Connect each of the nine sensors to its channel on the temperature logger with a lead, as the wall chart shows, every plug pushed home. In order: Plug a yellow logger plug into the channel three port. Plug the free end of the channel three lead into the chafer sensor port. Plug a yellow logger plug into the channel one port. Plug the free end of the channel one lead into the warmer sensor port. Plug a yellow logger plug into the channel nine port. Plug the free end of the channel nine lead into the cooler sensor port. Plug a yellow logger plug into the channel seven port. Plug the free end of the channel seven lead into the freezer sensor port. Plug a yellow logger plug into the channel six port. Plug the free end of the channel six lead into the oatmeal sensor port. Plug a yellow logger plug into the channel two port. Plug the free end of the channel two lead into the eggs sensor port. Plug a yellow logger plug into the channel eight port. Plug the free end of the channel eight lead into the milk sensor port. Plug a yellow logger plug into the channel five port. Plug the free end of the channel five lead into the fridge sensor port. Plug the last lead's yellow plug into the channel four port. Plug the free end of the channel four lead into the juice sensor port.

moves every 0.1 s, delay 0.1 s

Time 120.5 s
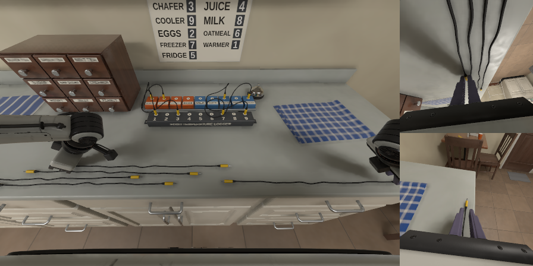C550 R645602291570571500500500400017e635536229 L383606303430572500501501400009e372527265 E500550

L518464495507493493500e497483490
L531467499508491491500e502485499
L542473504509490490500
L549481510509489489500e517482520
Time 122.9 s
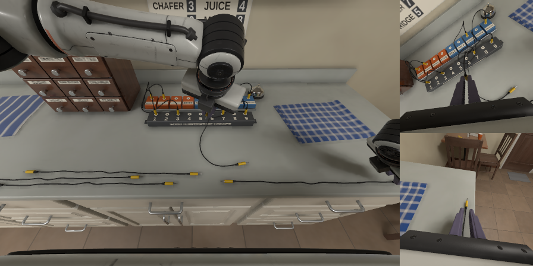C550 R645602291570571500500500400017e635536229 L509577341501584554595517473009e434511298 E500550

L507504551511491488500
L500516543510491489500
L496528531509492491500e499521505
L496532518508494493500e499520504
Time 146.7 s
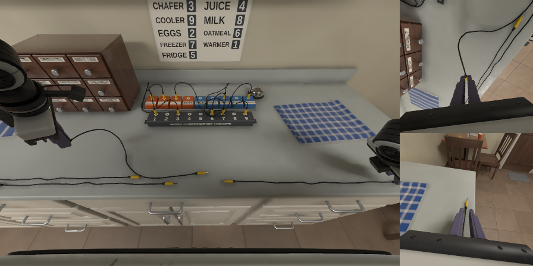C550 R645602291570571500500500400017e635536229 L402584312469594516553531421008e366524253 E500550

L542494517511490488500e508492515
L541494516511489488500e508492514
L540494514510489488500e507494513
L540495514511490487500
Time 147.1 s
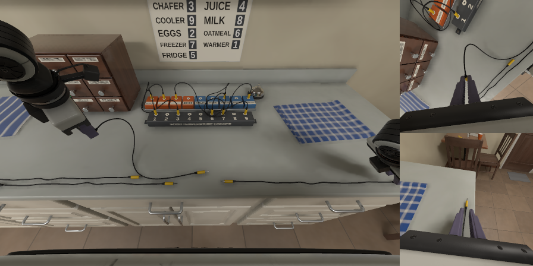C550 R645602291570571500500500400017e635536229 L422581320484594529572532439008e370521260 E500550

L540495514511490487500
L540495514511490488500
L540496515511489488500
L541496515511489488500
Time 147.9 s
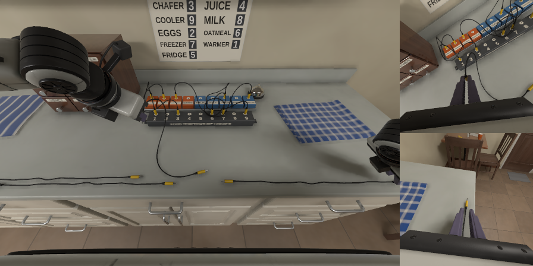C550 R645602291570571500500500400017e635536229 L455577333501583555595517473008e383519277 E500550

L520497536511490488500
L510499543510491489500
L503503546509492491500e506512508
L500516540506495495500e507511508
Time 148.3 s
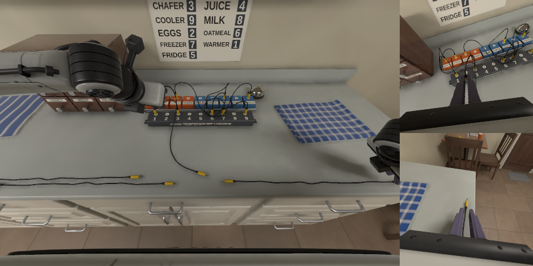C550 R645602291570571500500501400017e635536229 L463577349505574568599503489008e388524283 E500550

L500528531
L499532519
L499529509
L498522503
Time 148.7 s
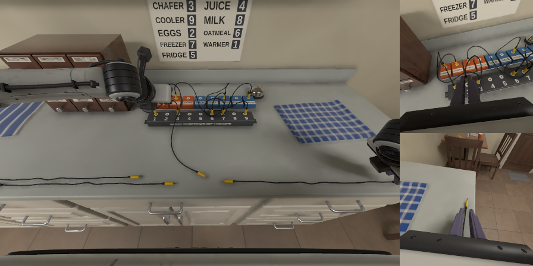C550 R645602291570571500500500400017e635536229 L463590361505571570600500492008e391531286 E500550

L498516500
L498510500500500500500
L499505500
hold
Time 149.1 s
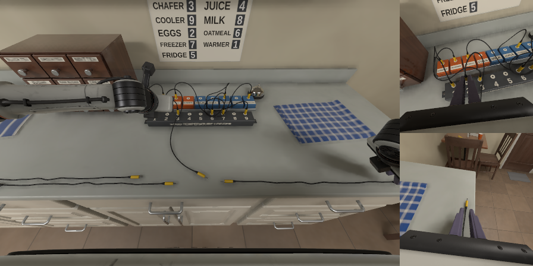C550 R645602291570571500500500400017e635536229 L463594361505571570600500492008e391533286 E500550

L499501499
hold
L500501500
hold
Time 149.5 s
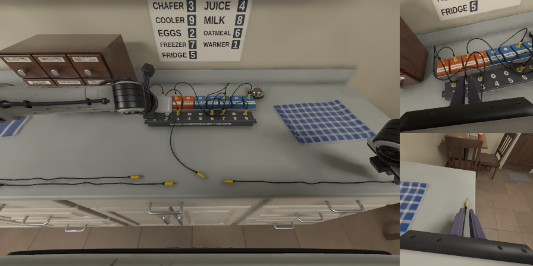C550 R645602291570571500500500400017e635536229 L463595361505571570600500492008e390534286 E500550

hold
hold
L500502500
L499504500
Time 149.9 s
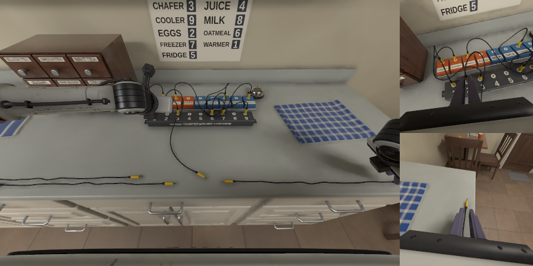C550 R645602291570571500500500400017e635536229 L463595361505571570600500492008e391534286 E500550

L499505501
L500504501
L501504500
L501505500
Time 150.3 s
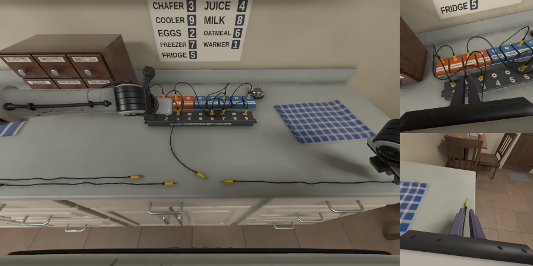C550 R645602291570571500500500400017e635536229 L462597361505571571600501492008e391535286 E500550

hold
L500505500
hold
hold
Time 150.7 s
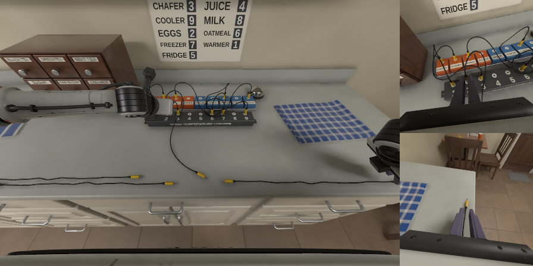C550 R645602291570571500500501400017e635536229 L462597361505570571600501492008e391535286 E500550

hold
hold
hold
hold
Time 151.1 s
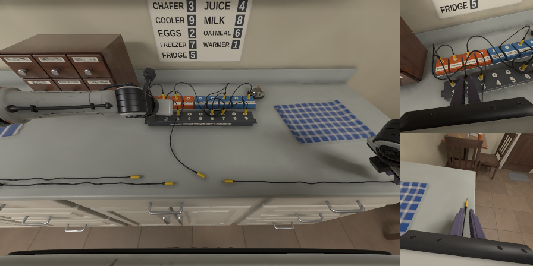C550 R645602291570571500500500400017e635536229 L462597361505570571600501492008e391535286 E500550

L501506500
L501510500
L500513499e501501501
L500514499e502503501
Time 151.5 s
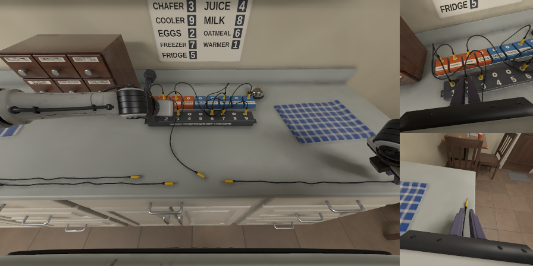C550 R645602291570571500500501400017e635536229 L462599362505570571600501492009e391536287 E500550

L500514499e502505501
Le501502501
hold
L500513498
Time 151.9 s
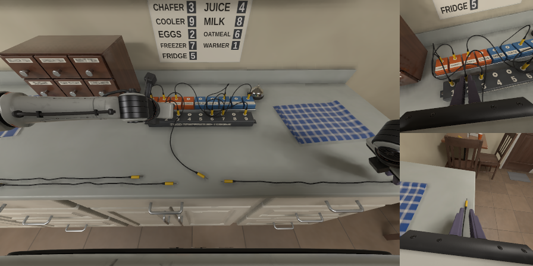C550 R645601291570571500500501400017e635536229 L462599362505569573600501492009e391535287 E500550

hold
hold
L500515498
L500515498
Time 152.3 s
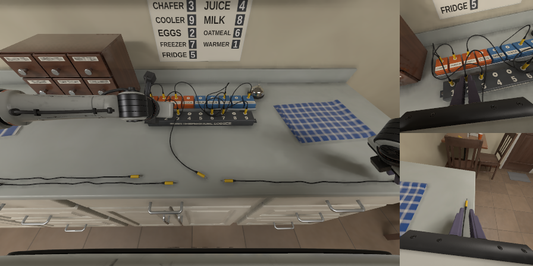C550 R645601291570571500500501400017e635536229 L462599362505569572600501492009e391536287 E500550

hold
hold
L500508498496500500514
L500503498496500500509
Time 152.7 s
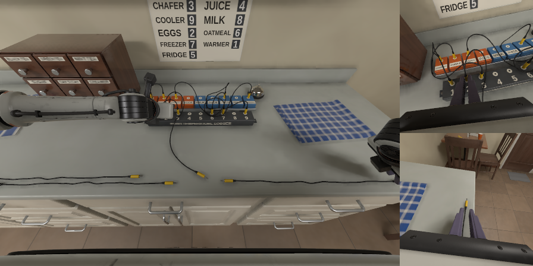C550 R645601291570571500500501400017e635536229 L462599362505569572600501492009e391536287 E500550

hold
L500501498
L500496494
L499488489
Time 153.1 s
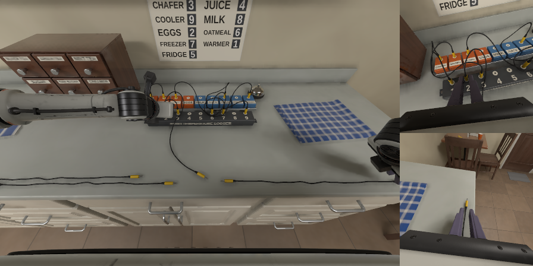C550 R645601291570571500500500400017e635536229 L462599360505571570600500492018e391535286 E500550

L498480480
L499473473
L501471467499499499500
L503474465497498498500e494483494
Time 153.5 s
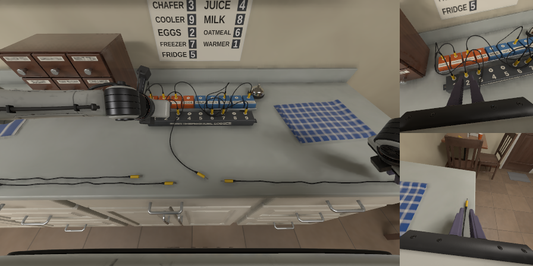C550 R645601291570571500500500400017e635536229 L462590351505571570600500492018e386530282 E500550

L505483470491495496500
L506492478487492494500
L507499482485491493500
L508500483484491492500
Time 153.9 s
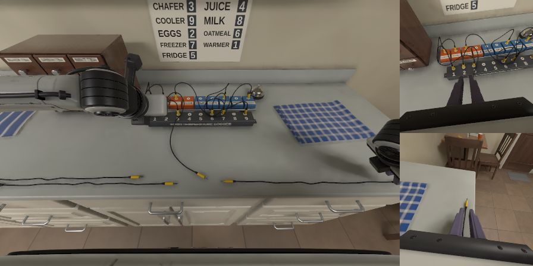C550 R645602291570571500500500400017e635536229 L464584339505580560600492501018e387526283 E500550

L509501483484491492500
L510502484485491492500
L510503484485491492500
L509504484485492492500
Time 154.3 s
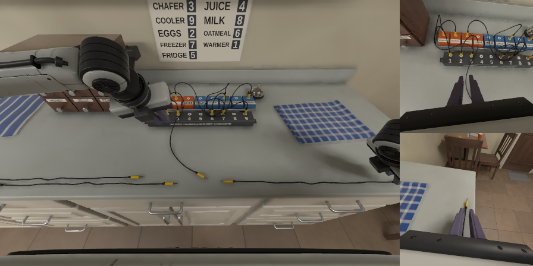C550 R645602291570571500500500400017e635536229 L469585330509592539596481520018e390526285 E500550

L509505484485492492500
L510505485485491492500
L510504485485491493500e502501502
L510505485485491493500
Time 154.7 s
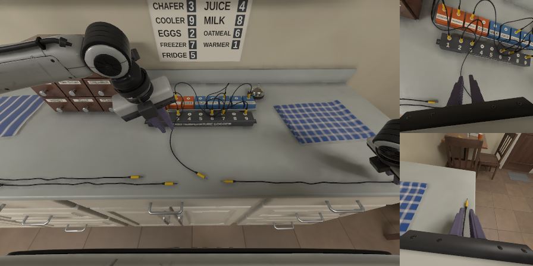C550 R645602291570571500500500400017e635536229 L473587323517597519590477538018e391528286 E500550

L510505485486491492500
L510505484486491492500
L510505484485491492500
L510506485485491492500
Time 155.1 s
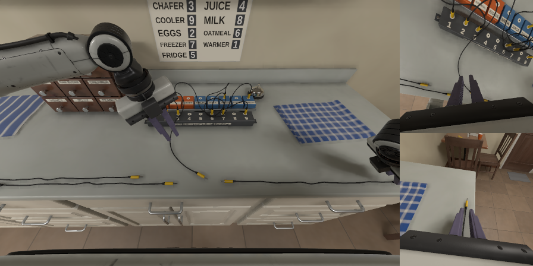C550 R645602291570571500500500400017e635536229 L478589316527596500580478555018e391531286 E500550

L510507486485492492500
L510507486485492492500
L510508485485491492500
L510508486485491492500
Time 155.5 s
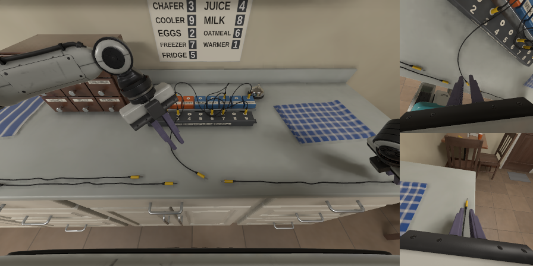C550 R645602291570571500500500400017e635536229 L482592310539590483570483570018e390537285 E500550

L510510487486491492500
L510511488486491492500
L508513488485491492500
L507514490485491492500
